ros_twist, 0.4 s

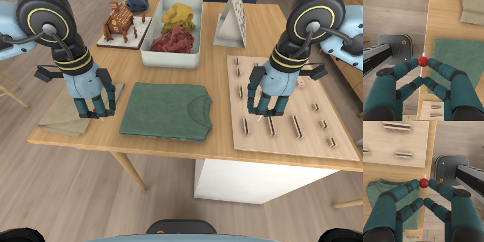R 399 -197 241, 0 0 -100, -100 0 0, 13, tips 19 -14 131, 19 15 131, -19 7 128, -19 -7 128. L 393 196 241, 0 0 -100, 100 0 0, 12, tips 19 13 131, 19 -15 131, -19 -7 128, -19 7 128. Base. Head 0 55. Camera 124 -1 576, 57 0 -82, 0 -100 0

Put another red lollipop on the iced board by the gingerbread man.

right_twist: {linear: {x: 0.001, y: 0.001, z: 0.000}, angular: {x: 0.00, y: 0.00, z: 0.00}}
right_gripper: {position: 0.000}
right_thumb: {thumb_x: 0.000, thumb_y: 0.000, thumb_z: 0.000}
right_index: {index_x: 0.000, index_y: 0.000, index_z: 0.000}
right_middle: {middle_x: 0.000, middle_y: 0.000, middle_z: 0.000}
right_ring: {ring_x: 0.000, ring_y: 0.000, ring_z: 0.000}
left_twist: {linear: {x: 0.001, y: 0.001, z: -0.001}, angular: {x: 0.00, y: 0.00, z: 0.00}}
left_gripper: {position: 0.000}
left_thumb: {thumb_x: 0.000, thumb_y: 0.000, thumb_z: 0.000}
left_index: {index_x: 0.000, index_y: 0.000, index_z: 0.000}
left_middle: {middle_x: 0.000, middle_y: 0.000, middle_z: 0.000}
left_ring: {ring_x: 0.000, ring_y: 0.000, ring_z: 0.000}
cmd_vel: {linear: {x: 0.044, y: 0.310}, angular: {z: -0.315}}
head: {pan: 0.00, tilt: 0.00}
